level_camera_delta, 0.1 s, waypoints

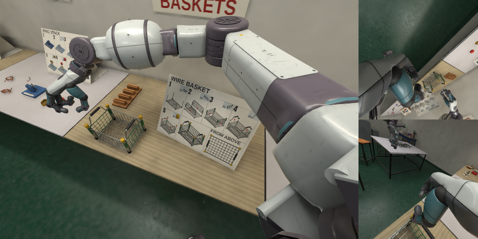R -425 422 385, -5 97 -26, -98 -10 -17, 14, tips 24 34 134, 26 82 135, 9 54 90. L -723 344 37, 69 -3 72, -6 -100 2, 5, tips 24 -40 133, 27 -76 136, 9 -54 93. Base. Head -27 51. Camera 1480, 0 77 63, 100 0 0

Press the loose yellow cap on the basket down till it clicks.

R500479501499500501514t500491500i498510500m500500502 L500500500500500500501t500499500i500500499m500500500 B500500500 E502499
